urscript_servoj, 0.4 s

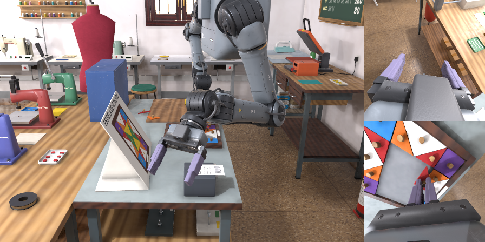R joints -4 75 -83 136 -5 -60 -28, 44 -269 910, 0 0 -100, -86 -51 0, 11. L joints -24 -5 41 134 0 -64 16, 306 563 1096, 49 59 -64, 77 -64 0, 94. Torso joints 598. Base. Camera 388 1268 1489, -14 -93 -34, -99 16 0
servoj([-0.0759, 1.3148, -1.4535, 2.3681, -0.0833, -1.0540, -0.4965]) # right
rq_move(226) # right
servoj([-0.4152, -0.0881, 0.7195, 2.3440, -0.0037, -1.1159, 0.2749]) # left
rq_move(0) # left
set_torso([0.598])
set_base([0.000, 0.000, 0.0000])

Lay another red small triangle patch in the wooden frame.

servoj([-0.0362, 1.0961, -1.6223, 2.3390, 0.2426, -1.2350, -0.8143]) # right
rq_move(255) # right
servoj([-0.4163, -0.0884, 0.7173, 2.3436, -0.0011, -1.1151, 0.2738]) # left
